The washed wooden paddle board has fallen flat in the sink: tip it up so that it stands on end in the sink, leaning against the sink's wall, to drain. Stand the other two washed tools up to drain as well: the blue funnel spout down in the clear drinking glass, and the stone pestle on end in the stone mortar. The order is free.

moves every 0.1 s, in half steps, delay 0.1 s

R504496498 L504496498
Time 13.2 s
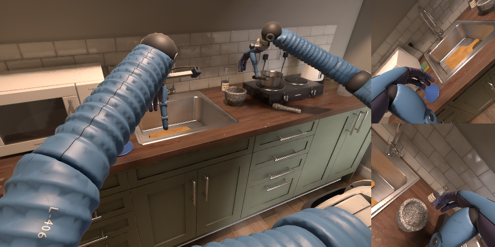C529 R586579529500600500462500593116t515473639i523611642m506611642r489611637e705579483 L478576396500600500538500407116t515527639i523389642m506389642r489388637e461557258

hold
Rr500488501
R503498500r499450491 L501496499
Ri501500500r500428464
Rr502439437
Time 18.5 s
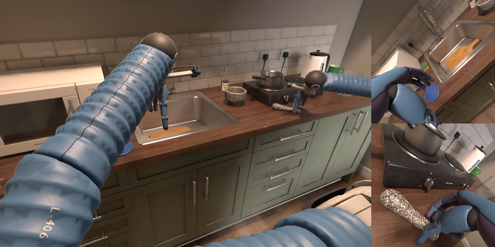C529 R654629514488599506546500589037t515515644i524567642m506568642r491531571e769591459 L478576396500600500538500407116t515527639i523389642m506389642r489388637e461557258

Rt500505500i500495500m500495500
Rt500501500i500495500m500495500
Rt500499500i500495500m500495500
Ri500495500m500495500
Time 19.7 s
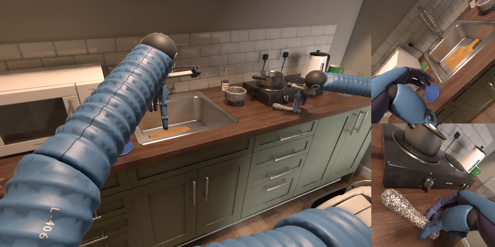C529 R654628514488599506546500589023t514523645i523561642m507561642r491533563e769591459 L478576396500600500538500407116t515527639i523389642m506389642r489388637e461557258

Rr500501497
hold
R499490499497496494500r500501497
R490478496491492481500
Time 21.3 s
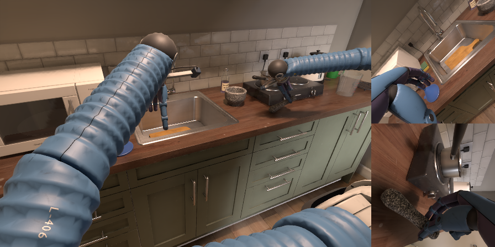C529 R639610511557581486525500597023t515523645i524561642m507561642r491536558e727549471 L478576396500600500538500407116t515527639i523389642m506389642r489388637e461557258

R459476492491488465500e389422488
R459476492493488466500e386426482
R457478490494488465500e382434478
R457478488494488465500e380444474
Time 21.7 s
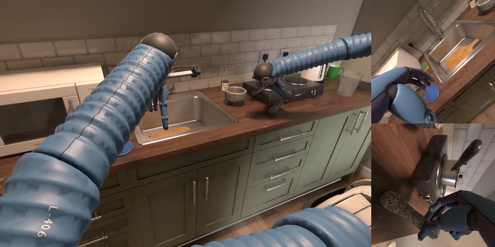C529 R632605509577562487516500599023t515523645i524561642m507561642r491536558e705532468 L478576396500600500538500407116t515527639i523389642m506389642r489388637e461556258

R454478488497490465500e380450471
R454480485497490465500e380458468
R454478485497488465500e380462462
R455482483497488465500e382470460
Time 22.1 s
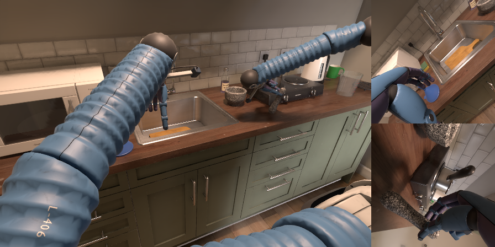C529 R623600507591540492509500600023t515523645i524561642m507561642r491536558e681520462 L478576396500600500538500407116t515527639i523389642m506389642r489388637e462556258

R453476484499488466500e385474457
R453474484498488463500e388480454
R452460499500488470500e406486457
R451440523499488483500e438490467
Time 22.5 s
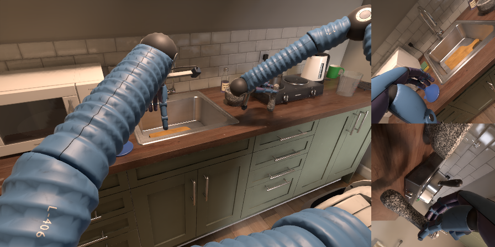C529 R613595504599514500500500600023t515523645i524561642m507561642r491536558e659514452 L478576396500600500538500407116t515527639i523389642m506389642r489388637e462556258

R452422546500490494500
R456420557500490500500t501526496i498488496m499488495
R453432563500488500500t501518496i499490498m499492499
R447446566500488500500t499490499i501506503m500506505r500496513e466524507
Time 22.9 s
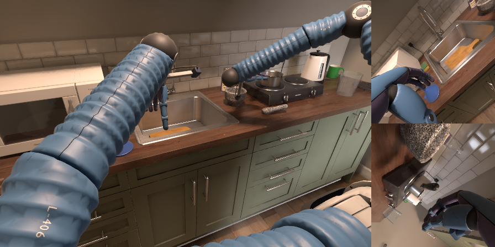C529 R602580514599510506493500600000t516542645i522551639m506549638r491536558e651511446 L479576396500600500538500407116t515527639i523389642m506389642r489388637e462556258

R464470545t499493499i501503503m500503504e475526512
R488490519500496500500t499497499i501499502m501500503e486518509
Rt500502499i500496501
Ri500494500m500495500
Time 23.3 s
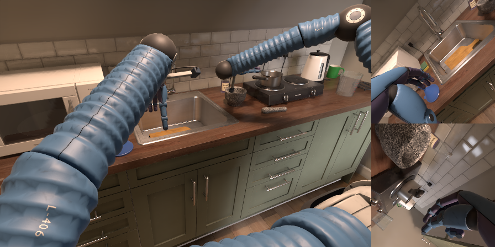C529 R595575522599510511489500599000t515536644i524552642m506550642r491532570e647513447 L478576396500600500538500407116t515527639i523389642m506389642r489388637e462556258

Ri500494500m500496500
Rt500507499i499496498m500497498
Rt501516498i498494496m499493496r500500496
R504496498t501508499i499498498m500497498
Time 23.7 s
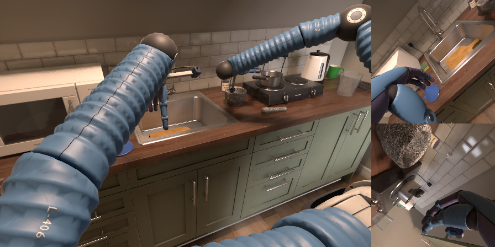C529 R596575522599510511489500599000t515538643i524547642m507547642r491532570e647513447 L478576396500600500538500407116t515527639i523389642m506389642r489388637e462556258

R513486498498500511500t501500501i500502500m500502500r500500498
R525474496495500526500t500482502i502516502m501516502r500500501
R535466497494498536500t500471501i501523501m500530501r500500503
R537466496494498538500t500467499i501527500m500523500r500500503
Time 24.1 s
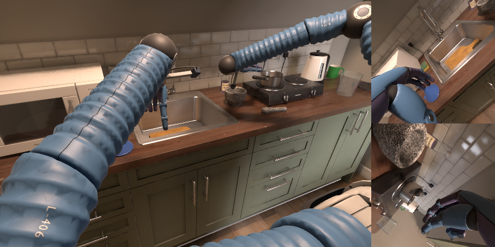C529 R599572522596524511488501599024t515524645i525562643m507563643r491532568e657510448 L478576396500600500538500407116t515527639i523389642m506389642r489388637e462556258

R537476496494500538500i499518499m499517499
R535486497496500537500i499509499
R535496497496498537500m500504500
R537502496494498538500
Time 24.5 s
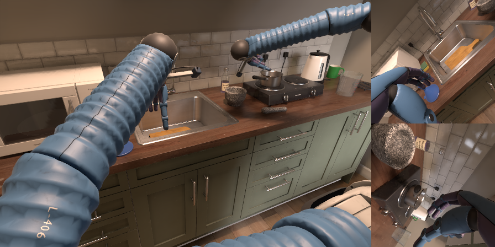C529 R605570521588546511487501599061t515504643i524580642m506580642r491532570e670507449 L478576396500600500538500407116t515527639i523389642m506389642r489388637e462556258

R538506497494500538500
R538508497494500538500
R538510497494498538500
R539514496494498538500
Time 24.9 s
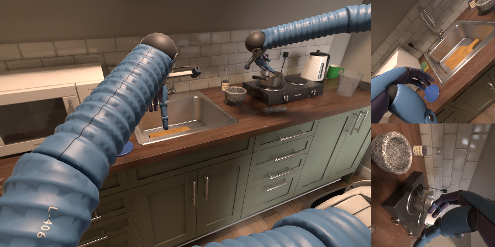C529 R611574521572569510485502599062t515503643i524580642m506580642r491532570e689508452 L479576396500600500538500407116t515527639i523389642m506389642r489388637e462556258

R539516496494498538500
R538518497493500537500
R540520498493500537500
R540522498494498538500e592538506
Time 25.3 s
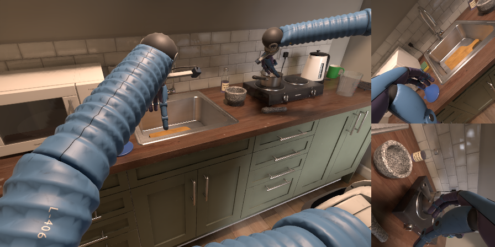C529 R617579520551586507484502599062t515503643i524580642m506580642r491532570e709513455 L479576396500600500538500407116t515527639i523389642m506389642r489388637e461556258

R541524497494498538500e595542503
R541526494494498538500e592548503
R541528497493500537500e593554502
R542532498493500537500e593560499
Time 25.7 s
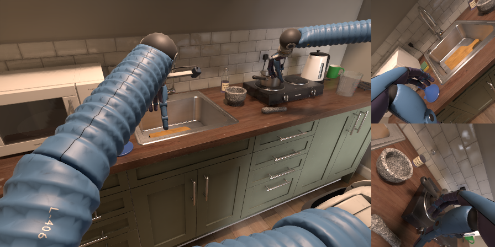C529 R623585520526596504482501598062t515503643i524580642m506580642r491532570e730521455 L479576396500600500538500407116t515527639i523389642m506389642r489388637e461557258

R542538498494498538500e596568496
R544542497494498538500e597572492
R547552497493498537500e592576489
R548570495494498533500
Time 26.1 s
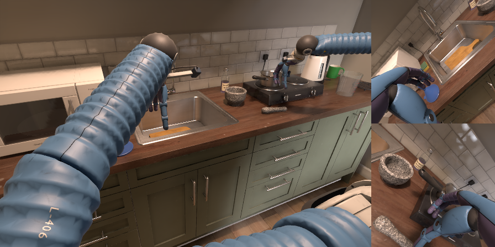C529 R630594519500600500480500598062t515503643i524580642m506580642r491532570e750534454 L479576396500600500538500407116t515527639i523389642m506389642r489388637e461557258

R542586495497500524500
R535594497
R521570498e517534502
R508532497e504510501
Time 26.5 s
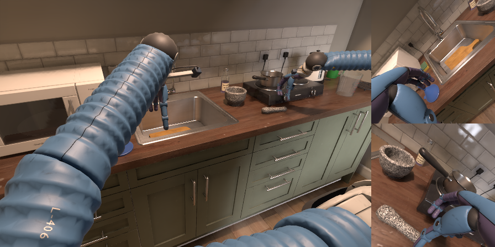C529 R637612519486599497480500598062t515503643i524580642m506580642r491532570e765550452 L479576396500600500538500407116t515527639i523389642m506389642r489388637e461557258

hold
L501496496
R503496500
R503504500t500502500i500498500m500497500
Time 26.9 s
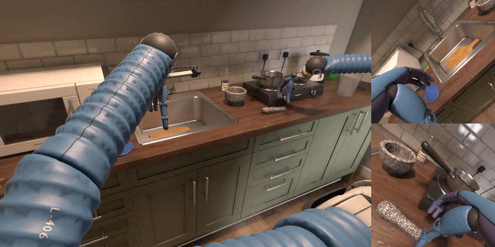C529 R638614519486599498480500598062t515503643i524580642m506580642r491532570e766551452 L478576396500600500538500407116t515527639i523389642m506389642r489388637e461557258

R497524500500498500500t500505501i500495500m500495500
R493542499m500495500
R494550497t500504500i500495500m500496499
R497544497t500505501i499498500e492512512
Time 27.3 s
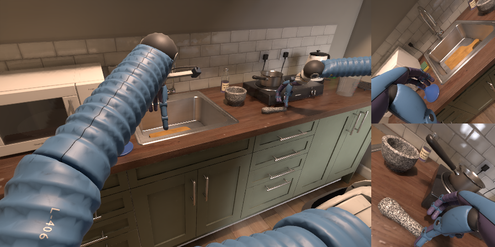C529 R636622519487599497479500598052t515508644i524575642m506575642r491532570e765553454 L478576396500600500538500407116t515527639i523389642m506389642r489388637e461557258

R501538499t500499500m500499500e495510509
R501530499t500499500e495512509
R503526497t500499499i500499500e496512507
R501514499m500499500e495506506
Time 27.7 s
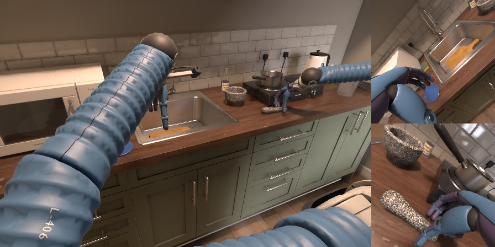C529 R636628519487599497479500598050t515509644i523574642m506574642r491532570e764555455 L479576396500600500538500407116t515527639i523389642m506389642r489388637e461557258

R503504500e497502503
hold
hold
Rt499501500
Rt499504500i501496500m500496500
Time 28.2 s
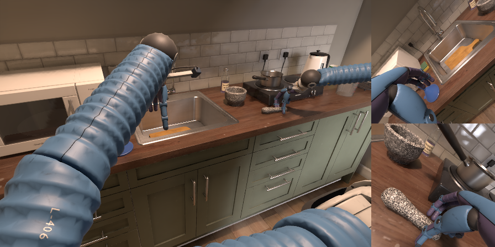C529 R636630519487599497479500598047t515511644i523573642m506573642r491532570e764556455 L478576396500600500538500407116t515527639i523389642m506389642r489388637e461557258

Rt499505500m500495500
Rt500505500i500495500m500495500
Rt500499500i500495500m500495500
Rt500498500i500495500m500495500
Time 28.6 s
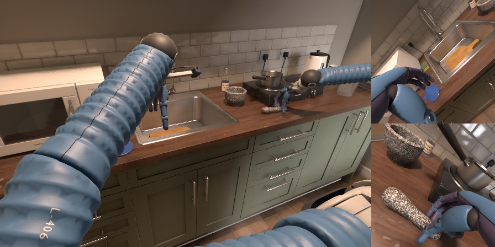C529 R636630519487599497479500598036t515516644i524567642m506567642r491532570e764556455 L478576396500600500538500407116t515527639i523389642m506389642r489388637e461557258

Rt500498500i500495500m500495500
Ri500495500m500495500
Ri500495500m500495500
Ri500495500m500495500
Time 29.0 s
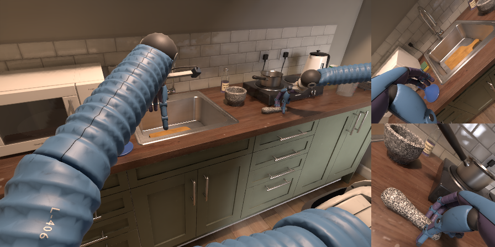C529 R636630519486599497479500598033t515514644i524561642m506561642r491532570e764556455 L478576396500600500538500407116t515527639i523389642m506389642r489388637e461557258

Ri500498500m500499500
Rt500509501i499497499m500497499r500500499
Rt501522501i498493497m500493496r500500496
Rt502533500i498487495m499488494
Ri498486494m499487493r500500496
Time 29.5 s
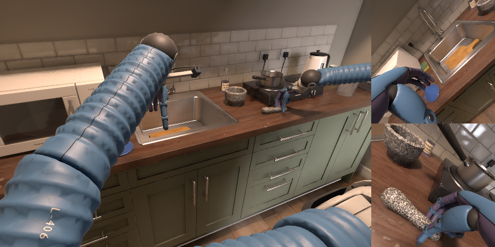C529 R636630519487599497479500598027t515518645i523559642m507559642r491532568e764556455 L478576396500600500538500407116t515527639i523389642m506389642r489388637e461557258

Rt502529498i498484494m499485493r500501496
hold
Rt501528498i497484494r500501497
Rr500501497
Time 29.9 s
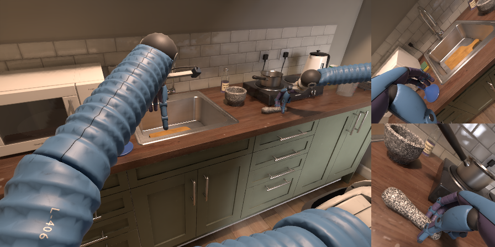C529 R636630519487599497479500598025t515519645i524559642m506559642r491533563e764556455 L478576396500600500538500407116t515527639i523389642m506389642r489388637e461557258

hold
R500494500501500496500t502528499r500501497
R494480497504498484500
R487468496506496470500m500484492r500501498
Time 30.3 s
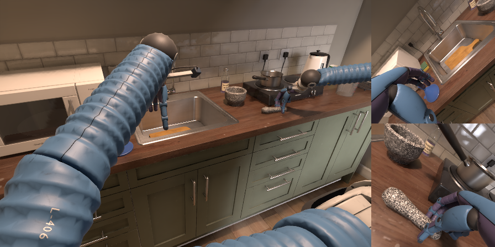C529 R636630519488599497479500598025t514520645i524560643m506559642r491534560e763555456 L478576396500600500538500407116t515527639i523389642m506389642r489388637e461557258

R480462495508496464500r500502498
R479462494510496463500
R477464492510496463500e416436518
R477464492508496461500
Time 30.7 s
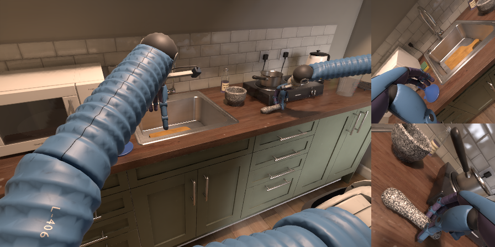C529 R634624518510599503477500597025t515520645i524560643m507559642r491536557e751545459 L478576396500600500538500407116t515527639i523389642m506389642r489388637e461557258

R474464493508496461500
R474466493510496463500
R473466491510496463500e416470518
R471468490510496463500e417486522
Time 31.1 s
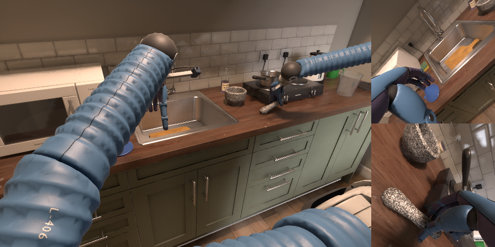C529 R630617518536593510474500597025t515520645i524560643m507559642r491536557e734533461 L478576396500600500538500407116t515527639i523389642m506389642r489388637e461557258

R468472490510494463500
R467472491511494464500
R467472489511496464500
R467474486511496464500
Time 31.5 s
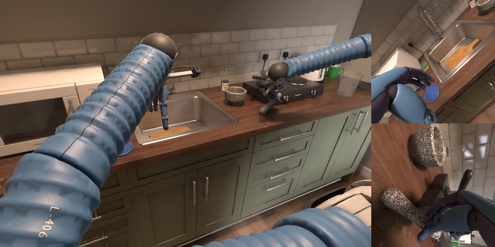C529 R624611516559579518470500596025t515520645i524560643m507559642r491536557e717528464 L478576396500600500538500407116t515527639i523389642m506389642r489388637e461557258

R466476487513496463500
R466476487513496463500
R463478485513496466500
R463480485513496466500
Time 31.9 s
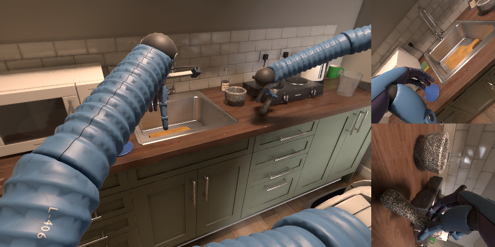C529 R617605514578556527468500595025t515520645i524560643m507559642r491536557e692520461 L478576396500600500538500407116t515527639i523389642m506389642r489388637e461556258

R463480485511496464500
R464480483511496464500
R464478483513496466500
R464474486514494467500
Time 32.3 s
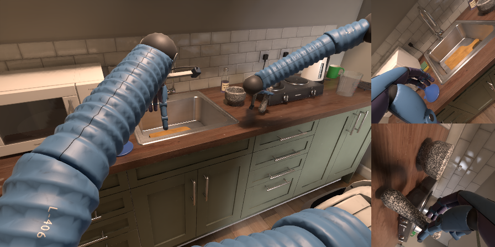C529 R610601512588535532465500594025t515520645i524560643m507559642r491536557e678517459 L478576396500600500538500407116t515527639i523389642m506389642r489388637e462556258

R463460493513492468500
R463444504510490474500
R467424521507486487500
R470414538503484497500e505482486
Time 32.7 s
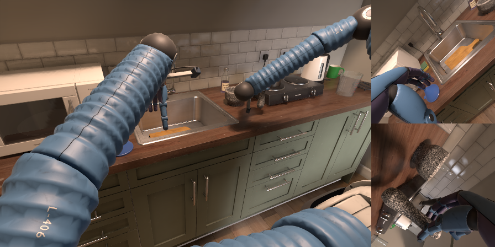C529 R601590512591510540459500591025t515520645i524560643m507559642r491536557e663511451 L478576396500600500538500407116t515527639i523389642m506389642r489388637e462556258

R465416555500484500500e519508512
R457434567500486500500e502524521
R449458579500490500500e480536525
R441474582500492500500e467558535
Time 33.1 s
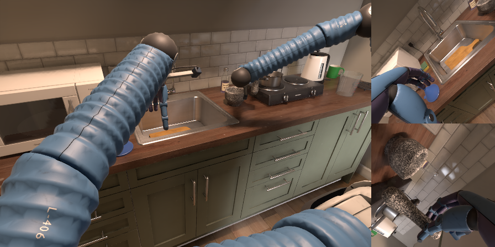C529 R593576522587510548451500587025t515520645i524560643m507559643r491536557e666512452 L479575396500600500538500407116t515527639i523389642m506389642r489388637e462556258

R440490586500492500500e456566536
R444502584e446562526
R453518571
R465528552
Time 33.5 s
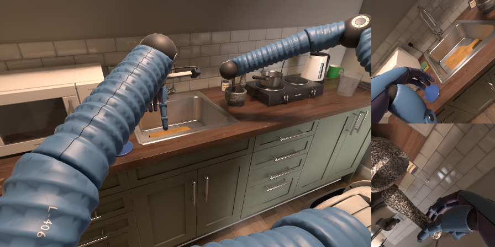C529 R581574540585510552448500586025t515520645i524560643m507559643r491536557e659522458 L478576396500600500538500407116t515527639i523389642m506389642r489388637e462556258

R483522528
hold
hold
hold
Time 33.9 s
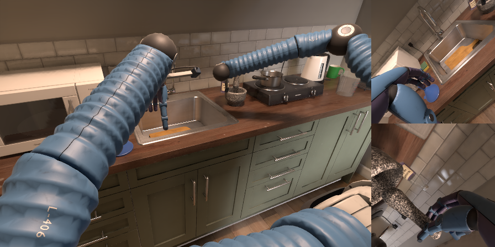C529 R575579547585510552448500585025t515520645i524560643m507559643r491536557e652528460 L478576396500600500538500407116t515527639i523389642m506389642r489388637e462556258

R503528500500498500500
R501560501
R501574501e491564533
R503564500e497568535
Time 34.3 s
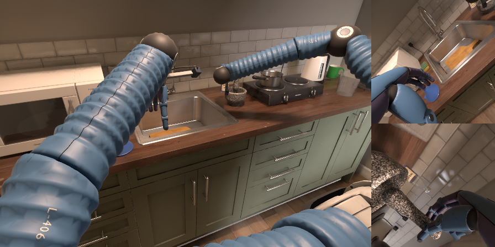C529 R575585547584509553447500585025t515520645i524560643m507559643r491536557e652531461 L478576396500600500538500407116t515527639i523389642m506389642r489388637e462556258

R507552498501500501500e494552524
R504538496e486534512
R503522497
R501516499
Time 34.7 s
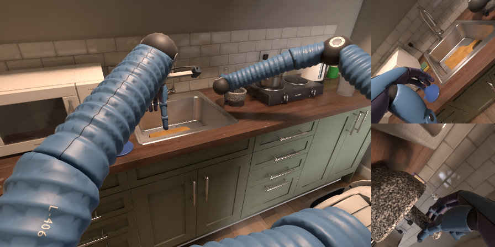C529 R576597547584510553447500585025t515520645i524560643m507559643r491536557e653540466 L479576396500600500538500407116t515527639i523389642m506389642r489388637e462556258

R501510499
hold
hold
hold
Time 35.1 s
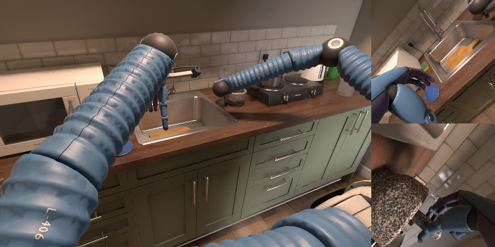C529 R575599547584509553447499585024t514520645i524560643m507560643r491536557e652541467 L478576396500600500538500407116t515527639i523389642m506389642r489388637e462556258

R503496500500500500500
hold
hold
hold
